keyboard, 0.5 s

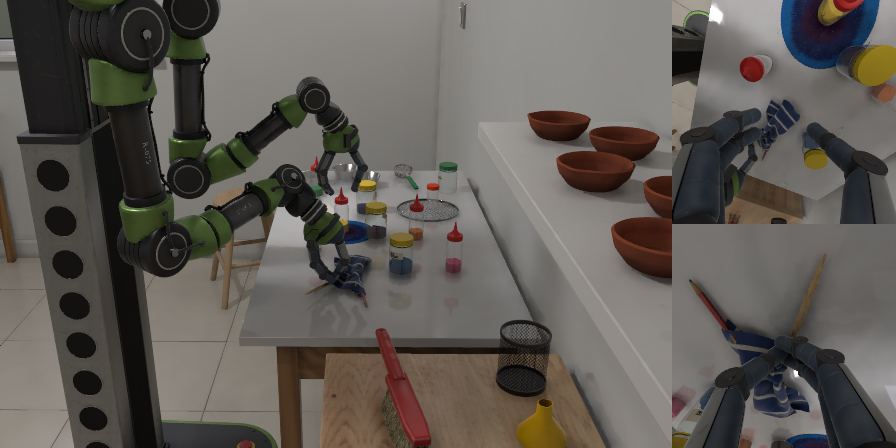R -17 696 1430, 14 99 5, -96 13 24, 0, tips 0 -4 145, 12 -1 146, -12 4 148. L 9 552 1622, 0 99 -13, 92 5 39, 50, tips 0 34 145, 12 -33 147, -12 -33 146. Base. Camera 728, 0 37 93, 100 1 0

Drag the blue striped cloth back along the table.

R> a3 s13 j1 L> d2 f3 s8 e1
